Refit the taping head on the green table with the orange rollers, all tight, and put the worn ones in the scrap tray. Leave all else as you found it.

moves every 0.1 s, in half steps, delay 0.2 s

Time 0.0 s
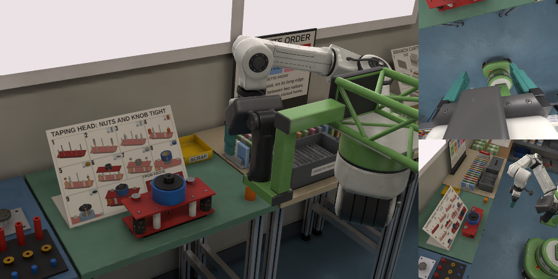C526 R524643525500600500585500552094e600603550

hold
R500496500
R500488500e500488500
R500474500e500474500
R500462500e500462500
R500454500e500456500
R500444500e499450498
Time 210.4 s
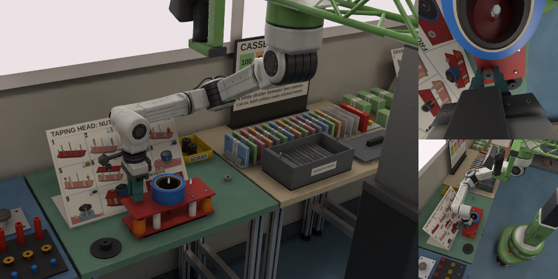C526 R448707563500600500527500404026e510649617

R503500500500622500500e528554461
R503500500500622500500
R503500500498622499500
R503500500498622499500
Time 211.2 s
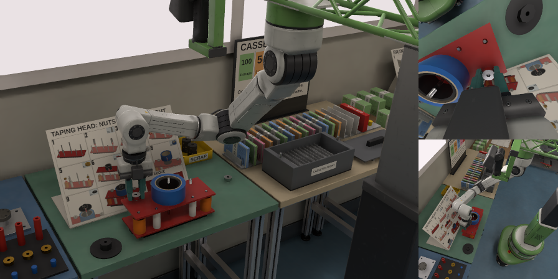C526 R448707563500600500401500490026e520669600

R503500500500530500500
hold
hold
hold
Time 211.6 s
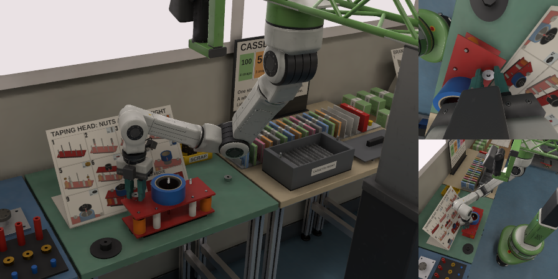C526 R448707563500600501406500534035e521673595

R498500499499492502500e497494510
R498500499499454502500e482460556
R500500500500416500500e472436581
R500498503501392498500
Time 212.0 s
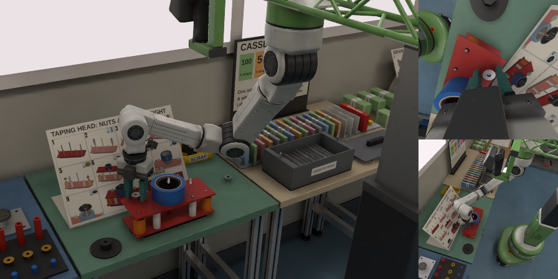C526 R448708563500600500404500528036e520670599

R502498501498382499500
R500498500498380499500
R500500500500380500500
R500500500500380500500e478452534
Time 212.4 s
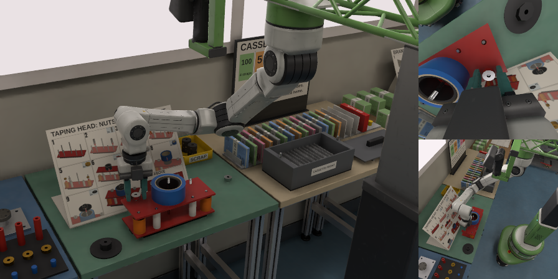C526 R448707563500600500412500452036e514657612

R502498501500380500500
R500498500500380500500
R498498499500380500500
R500498500498380499500e476454520
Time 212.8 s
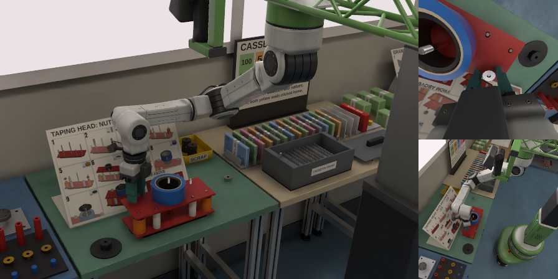C526 R448707563500600501480501402036e509646619

R500498500498378499500
R500500500498378499500
R500500500500380500500e477456511
R500500500500380500500
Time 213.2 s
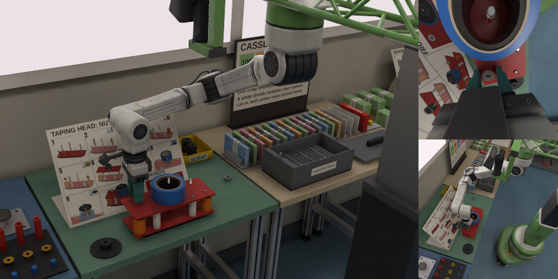C526 R448707563500600500562500422036e504636623

R500498500500380500500
R500498500500380500500e482464504
R500498500498380499500
R501500498498378499500
